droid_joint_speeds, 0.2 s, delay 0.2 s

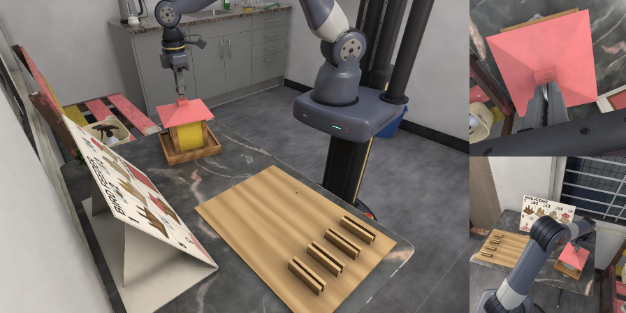R joints 37 44 71 0 66 161, 477 -315 218, 0 0 -100, 30 95 0, 5. Torso joints 528. Base. Camera 925 450 545, -54 -62 -57, -74 68 -4

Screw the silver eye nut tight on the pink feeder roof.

[0.00, 0.00, 0.00, 0.00, 0.00, 0.00, 0.60, 0.000, 0.000, 0.000, 0.00]
